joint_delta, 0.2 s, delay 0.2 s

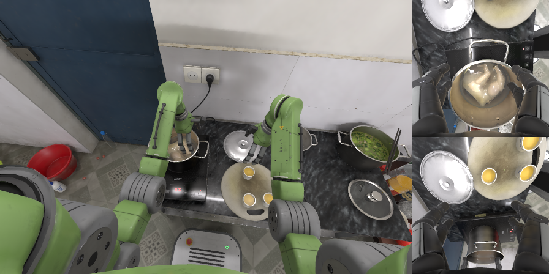R joints -2 -18 76 55 134 147 -49, 489 -133 972, 1 21 -98, -100 6 0, 113, tips 19 -65 147, 18 64 147, -18 65 147, -18 -64 147. L joints -3 -11 71 53 74 -148 65, 506 123 972, -1 -21 -98, -100 7 0, 113, tips 19 65 147, 18 -65 147, -18 -64 147, -18 65 147. Torso joints 761. Base. Camera 104 10 1596, 55 7 -83, 12 -99 0

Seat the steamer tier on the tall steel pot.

R500500500500500500500501t500500500i500501500m500499500r500500500 L500499500500500500500499t500500500i500500500m500499500r500500500 B503384498
